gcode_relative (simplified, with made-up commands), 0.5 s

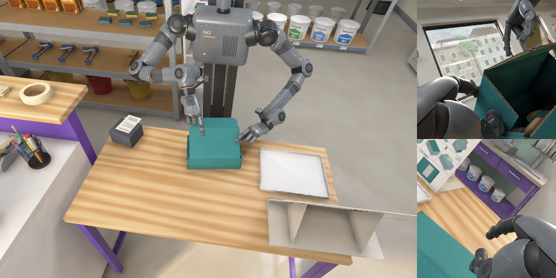R 535 -47 999, -2 11 -99, 95 31 2, 2, tips 35 57 108, 29 110 121, 6 41 65, -13 38 60. L 506 159 884, 42 -57 -71, -68 31 -66, 4, tips 35 -56 109, 30 -112 120, 6 -41 64, -13 -37 59. Base. Camera 1311 75 1752, -68 -6 -73, -13 99 3

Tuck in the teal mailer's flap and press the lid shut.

T1 G91 G1 X-23.2 Y71.9 Z-1.7 A-8.6 B6.2 C-7.8 S1.8
T2 G91 G1 X0.0 Y0.0 Z0.0 A0.0 B0.0 C0.0 S3.0
